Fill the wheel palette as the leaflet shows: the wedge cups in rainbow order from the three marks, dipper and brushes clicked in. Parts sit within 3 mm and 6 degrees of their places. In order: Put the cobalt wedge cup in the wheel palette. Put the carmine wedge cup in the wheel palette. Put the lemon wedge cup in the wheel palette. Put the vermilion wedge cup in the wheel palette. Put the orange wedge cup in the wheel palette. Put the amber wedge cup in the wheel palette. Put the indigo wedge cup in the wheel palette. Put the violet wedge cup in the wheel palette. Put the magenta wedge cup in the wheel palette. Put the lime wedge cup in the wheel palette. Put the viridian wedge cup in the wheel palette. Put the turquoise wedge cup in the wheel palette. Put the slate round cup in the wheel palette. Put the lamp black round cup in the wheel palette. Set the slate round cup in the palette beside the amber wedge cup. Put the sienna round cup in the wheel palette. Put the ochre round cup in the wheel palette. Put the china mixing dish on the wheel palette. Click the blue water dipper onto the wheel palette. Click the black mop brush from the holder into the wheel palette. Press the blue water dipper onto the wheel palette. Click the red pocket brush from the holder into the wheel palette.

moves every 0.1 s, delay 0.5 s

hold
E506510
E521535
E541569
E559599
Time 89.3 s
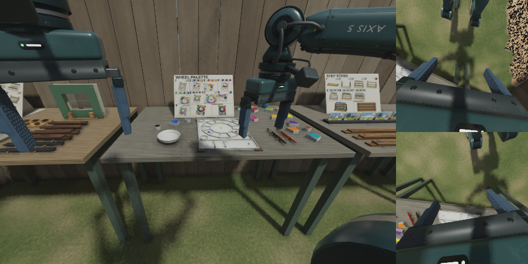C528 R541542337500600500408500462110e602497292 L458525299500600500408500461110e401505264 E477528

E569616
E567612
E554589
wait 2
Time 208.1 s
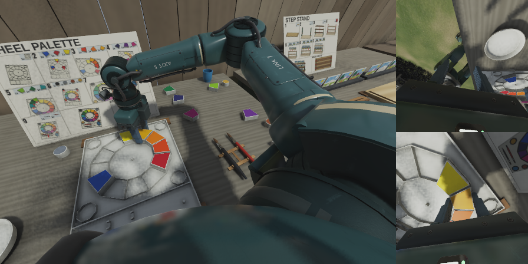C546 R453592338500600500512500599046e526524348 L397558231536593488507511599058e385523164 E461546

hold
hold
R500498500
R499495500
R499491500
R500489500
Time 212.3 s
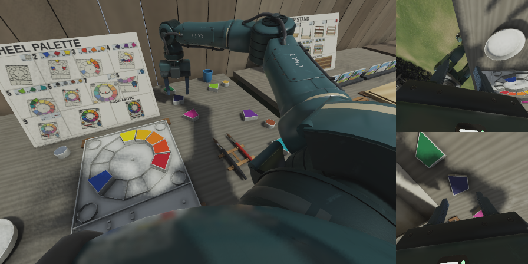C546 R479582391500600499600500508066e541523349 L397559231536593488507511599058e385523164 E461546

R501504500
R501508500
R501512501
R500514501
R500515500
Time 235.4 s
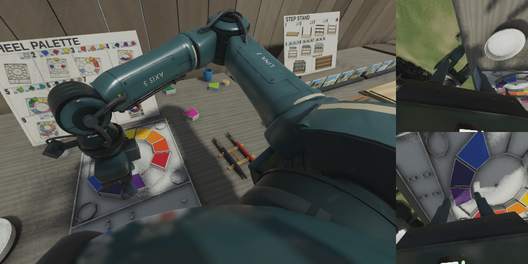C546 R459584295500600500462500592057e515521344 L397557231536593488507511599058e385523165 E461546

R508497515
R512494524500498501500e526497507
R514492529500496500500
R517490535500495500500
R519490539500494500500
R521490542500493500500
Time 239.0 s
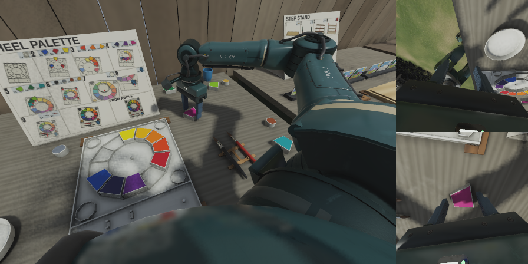C546 R494590367500600500433500574066e566531346 L397557231536593488507511599058e385523165 E461546

R500500500500500500497
hold
R500500500500500500497
hold
R500500500500500500497
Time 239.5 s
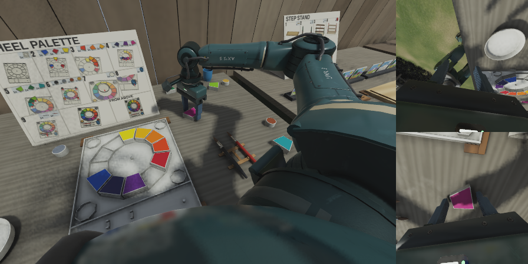C546 R494591368500600500433500574063e566531346 L397557231536593488507511599058e385523165 E461546

hold
R500500500500500500497
hold
R500500500500500500497
hold
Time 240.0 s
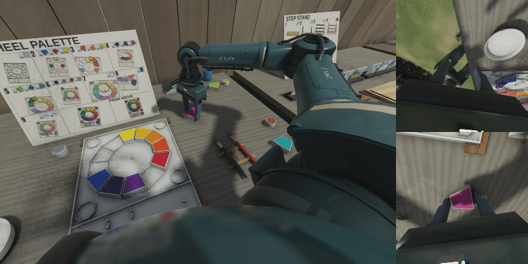C546 R494591368500600500433500574057e566532346 L397557231536593488507511599058e385523165 E461546

R500500500500500500497
hold
R500500500500500500497
hold
hold
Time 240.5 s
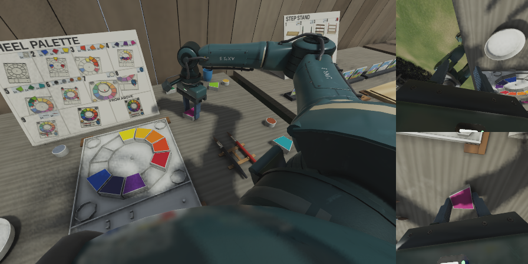C546 R494591368500600500433500574048e566532346 L397557231536593488507511599058e385523165 E461546

R500500500500500500497
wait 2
R501491499
R501483499500501500500
R500478499500505500500
R499479498500509500500
R497483496500513500500
R496486493500517500500
R495490489500519500500e497492500
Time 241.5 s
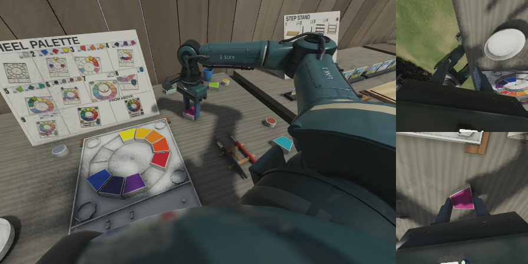C546 R494589367500600500433500574046e566531346 L397557231536593488507511599058e385523165 E461546

R494493486500520500500
R494496485500520500500
R494498485500519500500
R494498485500519500500
R493499485500520500500
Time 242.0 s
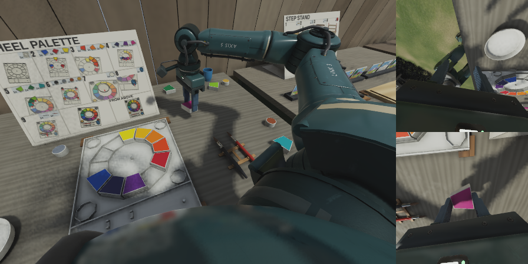C546 R493579364500600500454500589046e566527346 L397557231536593488507511599058e385523165 E461546

R493499485500520500500
R494499484500519500500
R495498484499519500500
R494498484499519500500
R494499485500520500500
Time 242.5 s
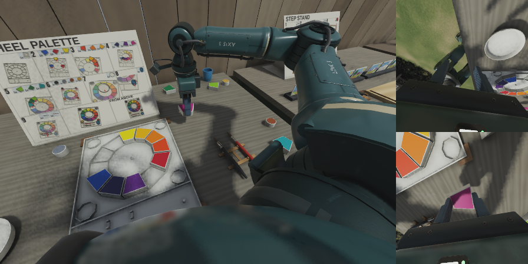C546 R490578357500600500485500599046e564526346 L397557231536593488507511599058e385523165 E461546

R494499485500520500500
R495499486500520500500e495494500
R495499485500519500500
R494498484500519500500
R494498485500519500500
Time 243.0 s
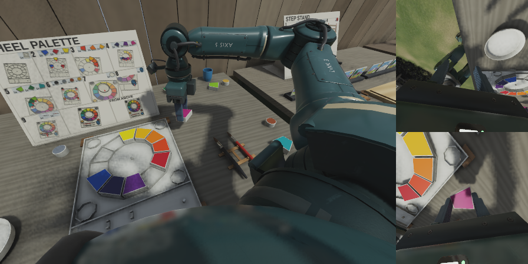C546 R487577349500600500520500598046e562525347 L397557231536593488507511599058e385523165 E461546

R494498486500520500500
R493499485500520500500
R493498484500519500500
R494498484500519500500
R495498484500520500500
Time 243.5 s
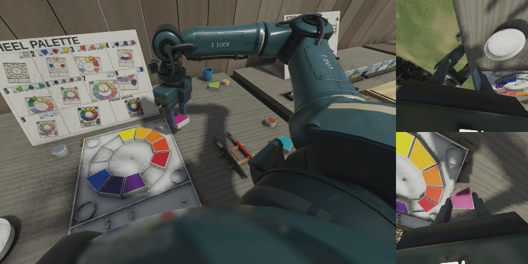C546 R484577341500600500554500584046e559523347 L397557231536593488507511599058e385523165 E461546

R495499485499520500500
R494499485499520500500
R494499485500519500500e490492500
R494499485500519500500
R494499485500519500500
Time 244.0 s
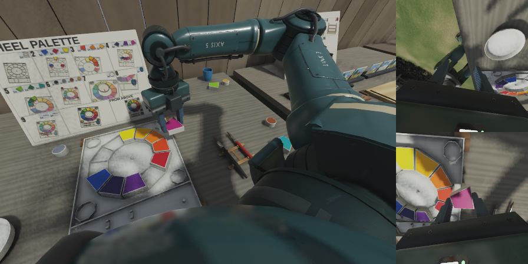C546 R480576333500600500580500560046e554521348 L397557231536593488507511599058e385523165 E461546

R494499484500520500500
R494498484500520500500
R494498485500520500500
R494499485500520500500
R494499485500519500500
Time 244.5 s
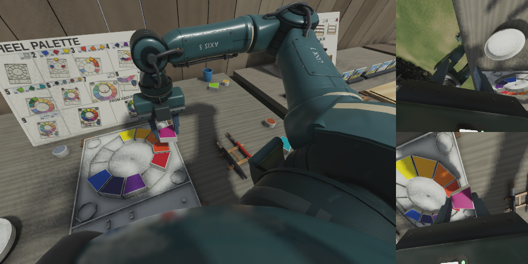C546 R477576325500600500596500528046e549518348 L397557231536593488507511599058e385523165 E461546

R494499485500519500500
R494499485500519500500e488490497
R494499485500520500500
R494499485500520500500
R493500484499520500500
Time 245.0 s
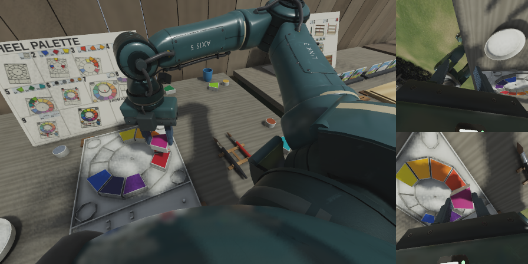C546 R474575317500600500600500492046e543515347 L397557231536593488507511599058e385523165 E461546

R493501485499519500500
R494503486500517500500
R495513488500511500500
R496522491500505501500
R498523495
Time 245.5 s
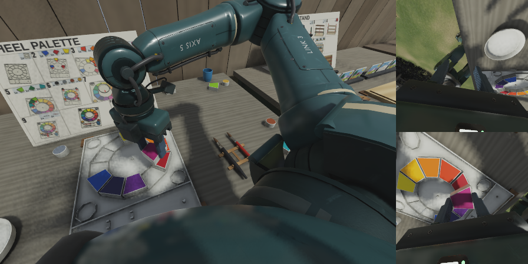C546 R471575309500600500591500458046e536511346 L397557231536593488507511599058e385523165 E461546

R499519498500500500500
R500511499
hold
hold
hold
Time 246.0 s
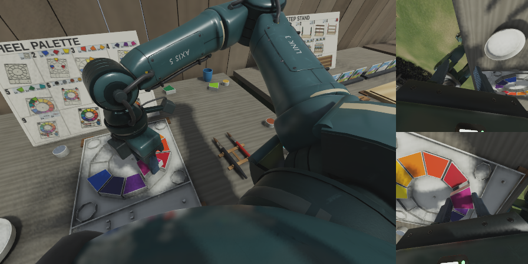C546 R468581302500600500580500439046e529511345 L397557231536593488507511599058e385523165 E461546

R500501500
R500502500
R500504500
R500506500
R500506500
R500506500
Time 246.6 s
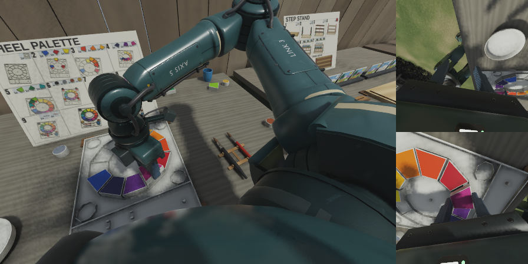C546 R468585302500600500580500440046e527513345 L397557231536593488507511599058e385523165 E461546

R500505500
R500505500
R500504500
R500503500
R500503500
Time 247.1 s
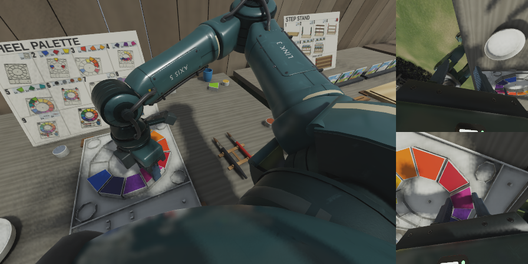C546 R468588302500600500580500440046e526514346 L397557231536593488507511599058e385523165 E461546

R501503500
hold
hold
R500501500500500500511
hold
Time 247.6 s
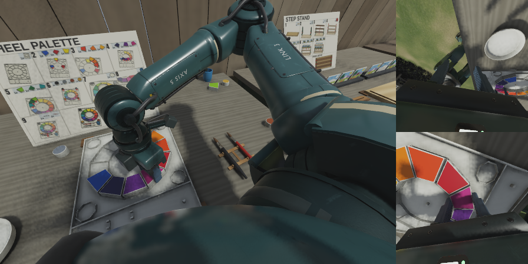C546 R468590302500600500580500440046e526516346 L397557231536593488507511599058e385523165 E461546

hold
hold
R500498500
R500495501
R500492501e502493498
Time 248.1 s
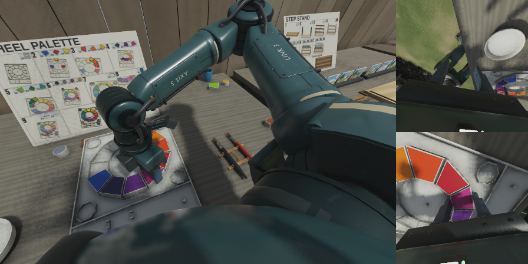C546 R468591302500600500580500440054e526516346 L397557231536593488507511599058e385523165 E461546

R500489500
R500487500
R500485500
R500487500
hold
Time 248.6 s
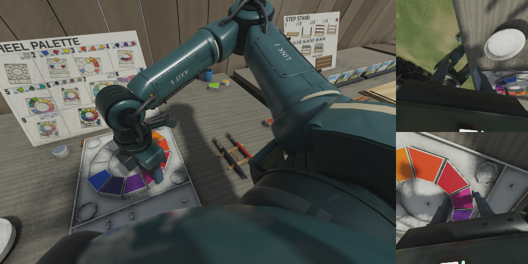C546 R468590302500600500580500440057e526516346 L397557231536593488507511599058e385523165 E461546

hold
hold
R503499508500500500509
R507497517500499500500
R511495526500498500500
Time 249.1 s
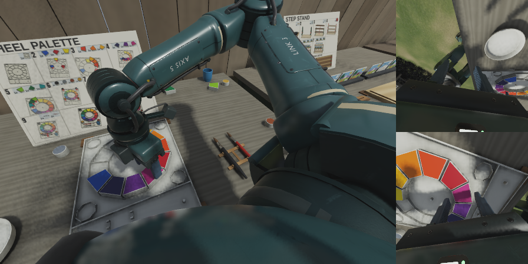C546 R468583302500600500580500440057e528512345 L397557231536593488507511599058e385523165 E461546

R514495534501496500500
R517495541501494500500
R520494545501494499500
R520493548501494499500
R519494547501494500500
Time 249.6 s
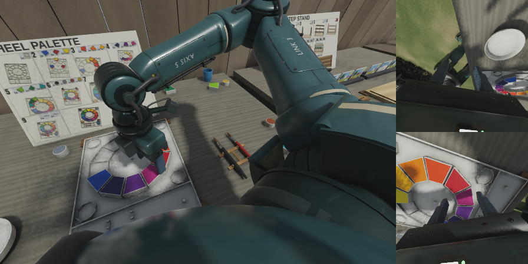C546 R470582307500600500580500440066e531512346 L397557231536593488507511599058e385523165 E461546

R519494546501493500500e529505496
R520495547501493499500
R520494547502494499500
R520496549502494500500
R520498549501493500500
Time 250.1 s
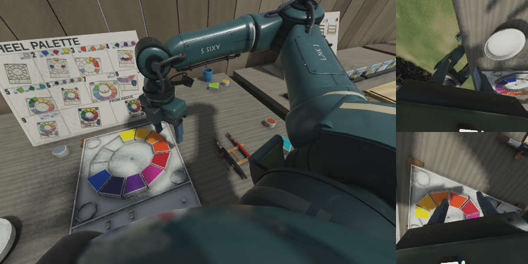C546 R480579329500600501586500449066e550516347 L397557231536593488507511599058e385523165 E461546

R520501549501493499500
R519502548502494499500
R519502547502494500500e505502499
R520502548501494500500
R520501549501493500500
